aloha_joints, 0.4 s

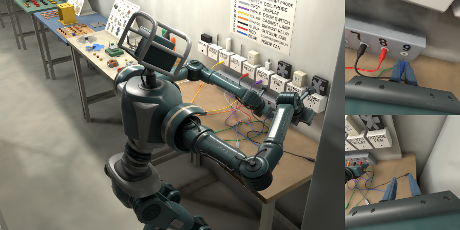R joints 100 88 -78 117 -93 67 19, 476 -379 249, 69 15 -71, 22 -98 0, 30. L joints 90 -3 -104 68 -133 67 87, 625 -77 68, 72 1 -69, 1 -100 0, 12. Torso joints 329. Base. Camera -543 -1132 1021, 43 73 -53, 85 -52 -4
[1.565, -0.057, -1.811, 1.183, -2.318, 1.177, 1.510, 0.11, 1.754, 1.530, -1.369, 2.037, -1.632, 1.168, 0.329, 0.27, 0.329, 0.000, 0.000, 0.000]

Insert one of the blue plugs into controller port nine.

[1.556, -0.080, -1.800, 1.097, -2.294, 1.142, 1.450, 0.00, 1.754, 1.531, -1.369, 2.037, -1.632, 1.168, 0.329, 0.27, 0.329, 0.000, 0.000, 0.000]
